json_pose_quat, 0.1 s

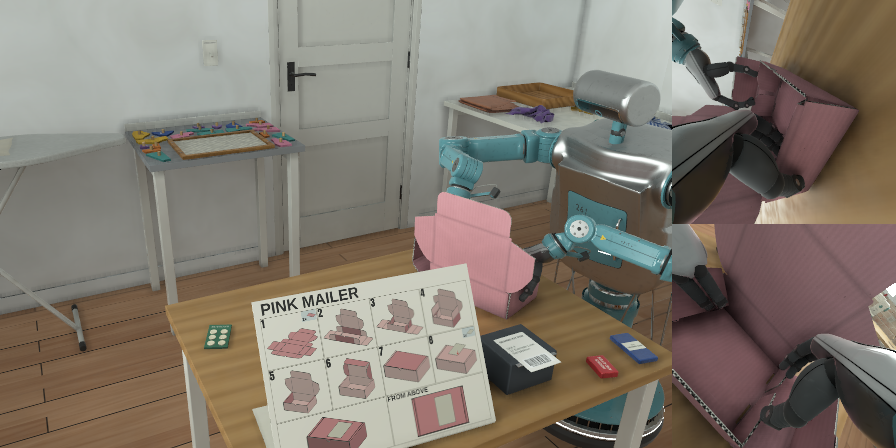R 626 -94 81, -6 -1 -100, 92 39 -6, 56, tips 15 11 124, 21 84 125, 4 79 124. L 601 112 49, 50 15 -85, -26 97 2, 39, tips 15 -20 124, 21 -74 125, 4 -73 125. Base. Camera 1643 997 801, -47 -78 -41, -86 51 1
{"right": {"position": [0.626, -0.094, 0.081], "rotation": [0.023, -0.550, -0.835, 0.022], "gripper": 0.056, "thumb": [0.015, 0.011, 0.124], "index": [0.021, 0.084, 0.125], "middle": [0.004, 0.079, 0.124]}, "left": {"position": [0.601, 0.112, 0.049], "rotation": [0.269, -0.125, 0.954, 0.043], "gripper": 0.039, "thumb": [0.015, -0.020, 0.124], "index": [0.021, -0.074, 0.125], "middle": [0.004, -0.073, 0.125]}, "base": [0.000, 0.000, 0.000]}

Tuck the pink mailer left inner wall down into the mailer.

{"right": {"position": [0.626, -0.095, 0.073], "rotation": [0.026, -0.550, -0.835, 0.026], "gripper": 0.059, "thumb": [0.015, 0.009, 0.124], "middle": [0.004, 0.084, 0.125]}, "left": {"position": [0.602, 0.111, 0.045], "rotation": [0.295, -0.119, 0.946, 0.065], "gripper": 0.038, "index": [0.021, -0.073, 0.125]}}
